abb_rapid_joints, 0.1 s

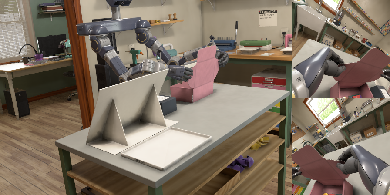R joints -3 46 23 65 47 -69 15, 695 -109 1044, 16 93 -34, 99 -17 0, 0, tips 17 40 124, 23 52 125, 5 51 124, -12 50 121, -27 50 109. L joints 26 49 -11 58 72 -66 14, 693 213 1044, 17 -92 -34, -98 -18 0, 0, tips 16 -40 124, 20 -52 126, 4 -51 125, -13 -49 122, -27 -49 109. Torso joints 590. Base. Camera 1645 -1496 1385, -66 70 -27, 74 66 -9
T_ROB_R: MoveAbsJ [-3.2,46.4,23.2,65.2,46.6,-68.6,14.8], vmax, fine, tool0;
T_ROB_R: g_MoveTo 0.0;
T_ROB_R: Set_thumb [17.2,39.6,123.6];
T_ROB_R: Set_index [23.2,52.0,125.0];
T_ROB_R: Set_middle [5.2,51.0,124.3];
T_ROB_R: Set_ring [-12.5,49.6,121.2];
T_ROB_R: Set_little [-27.2,49.5,108.5];
T_ROB_L: MoveAbsJ [26.4,49.4,-10.7,57.7,72.0,-65.5,14.2], vmax, fine, tool0;
T_ROB_L: g_MoveTo 0.0;
T_ROB_L: Set_thumb [15.8,-39.5,123.6];
T_ROB_L: Set_index [20.3,-51.7,125.7];
T_ROB_L: Set_middle [3.7,-50.9,124.5];
T_ROB_L: Set_ring [-13.1,-49.3,122.0];
T_ROB_L: Set_little [-27.2,-49.1,108.9];
Set_torso [590.1];
Set_base [0.0,0.0,0.0];

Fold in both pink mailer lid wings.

T_ROB_R: MoveAbsJ [-3.2,46.3,23.2,65.9,46.5,-68.9,15.3], vmax, fine, tool0;
T_ROB_R: g_MoveTo 0.2;
T_ROB_R: Set_thumb [18.2,69.6,108.6];
T_ROB_R: Set_index [19.2,35.0,116.7];
T_ROB_R: Set_middle [5.1,43.9,120.7];
T_ROB_R: Set_ring [-11.7,46.3,119.8];
T_ROB_R: Set_little [-27.9,49.9,109.2];
T_ROB_L: MoveAbsJ [26.6,49.3,-10.8,58.1,71.8,-65.8,14.6], vmax, fine, tool0;
T_ROB_L: Set_thumb [19.3,-69.0,108.1];
T_ROB_L: Set_index [19.3,-31.8,116.4];
T_ROB_L: Set_middle [4.5,-44.4,120.5];
T_ROB_L: Set_ring [-11.6,-44.1,119.9];
T_ROB_L: Set_little [-27.3,-49.0,108.9];
Set_base [0.1,-0.1,0.0];
